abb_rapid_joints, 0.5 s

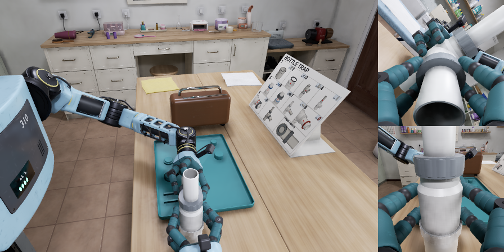R joints 40 55 -59 95 -21 58 168, 451 -81 141, -3 100 0, 100 3 0, 46, tips 19 -32 131, 19 30 130, -19 30 131, -19 -32 131. L joints 38 37 -53 90 -39 56 -127, 457 -16 139, -9 -100 0, -60 6 80, 41, tips 20 28 130, 19 -29 131, -19 -29 131, -19 29 131. Torso joints 704. Base. Camera 398 -419 608, 12 83 -55, 99 -15 -1
T_ROB_R: MoveAbsJ [40.2,55.3,-59.3,94.6,-20.9,57.9,168.2], vmax, fine, tool0;
T_ROB_R: g_MoveTo 46.2;
T_ROB_R: Set_thumb [18.8,-32.4,130.8];
T_ROB_R: Set_index [18.6,30.1,130.4];
T_ROB_R: Set_middle [-18.6,30.3,130.6];
T_ROB_R: Set_ring [-18.6,-32.2,130.8];
T_ROB_L: MoveAbsJ [37.9,36.6,-52.8,89.9,-39.2,55.7,-127.2], vmax, fine, tool0;
T_ROB_L: g_MoveTo 40.9;
T_ROB_L: Set_thumb [19.6,28.0,130.1];
T_ROB_L: Set_index [18.6,-29.1,130.7];
T_ROB_L: Set_middle [-18.6,-29.1,130.8];
T_ROB_L: Set_ring [-18.6,29.1,130.6];
Set_torso [704.4];
Set_base [0.0,0.0,0.0];

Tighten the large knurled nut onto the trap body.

T_ROB_R: MoveAbsJ [40.0,55.5,-59.2,94.7,-20.7,57.6,168.1], vmax, fine, tool0;
T_ROB_R: g_MoveTo 31.2;
T_ROB_R: Set_thumb [18.8,-9.7,125.4];
T_ROB_R: Set_index [19.6,-4.4,115.7];
T_ROB_R: Set_middle [-17.6,-3.9,117.0];
T_ROB_R: Set_ring [-17.6,3.7,116.9];
T_ROB_L: MoveAbsJ [33.1,33.2,-45.5,89.8,-46.2,58.6,-166.9], vmax, fine, tool0;
T_ROB_L: g_MoveTo 26.4;
T_ROB_L: Set_thumb [18.7,6.0,122.8];
T_ROB_L: Set_index [18.6,4.7,117.2];
T_ROB_L: Set_middle [-18.6,5.0,117.2];
T_ROB_L: Set_ring [-18.6,-5.1,117.0];
Set_base [0.1,-0.1,0.0];
